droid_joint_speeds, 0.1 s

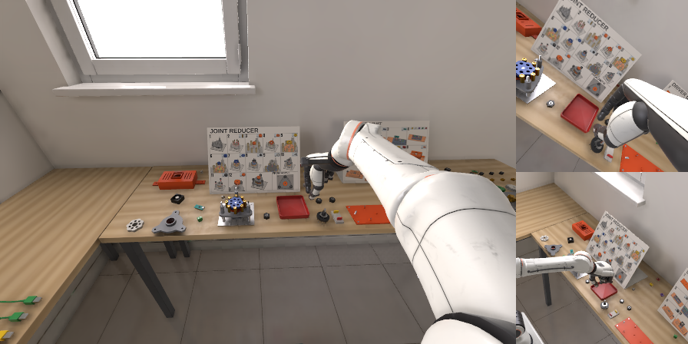R joints 15 -14 114 3 51 -40, 549 -58 146, 1 1 -100, 100 7 2, 0, tips 22 51 175, 23 82 176, 9 62 104, -14 57 92, -30 56 83. Torso joints 280. Base. Camera 29 152 586, 83 -4 -56, -5 -100 0

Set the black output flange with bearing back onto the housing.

[0.47, 0.09, 0.02, 0.28, -0.05, -0.32, 0.90, 0.000, 0.000, 0.000, 0.000, 0.000, 0.000, 0.000, 0.000, 0.000, 0.000, 0.000, 0.000, 0.000, 0.000, 0.000, 0.000, 0.000, 0.000, 0.00]
